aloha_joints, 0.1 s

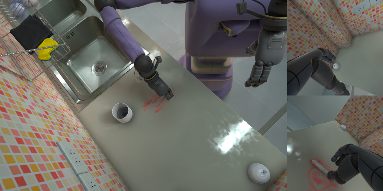R joints -51 104 42 120 92 -34 -8, 446 -318 58, 0 0 -100, 70 71 0, 26, tips 16 19 105, 26 61 107, 7 61 107. L joints 131 1 -83 82 86 -96 81, 472 -66 370, 0 0 -100, -100 0 0, 83, tips 17 11 104, 26 -92 107, 7 -92 107. Torso joints 299. Camera 725 -290 846, -31 -15 -94, -7 99 -13
[2.294, 0.012, -1.450, 1.426, 1.497, -1.682, 1.406, 1.00, 0.017, 0.011, 0.104, 0.026, -0.092, 0.107, 0.007, -0.092, 0.107, -0.897, 1.807, 0.732, 2.088, 1.604, -0.598, -0.133, 0.32, 0.016, 0.019, 0.105, 0.026, 0.061, 0.107, 0.007, 0.061, 0.107, 0.299]

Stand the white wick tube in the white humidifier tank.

[2.295, 0.012, -1.449, 1.425, 1.498, -1.683, 1.405, 1.00, 0.017, 0.011, 0.104, 0.026, -0.092, 0.107, 0.007, -0.092, 0.107, -0.889, 1.807, 0.727, 2.091, 1.603, -0.597, -0.128, 0.33, 0.016, 0.018, 0.106, 0.026, 0.061, 0.107, 0.007, 0.061, 0.107, 0.299]
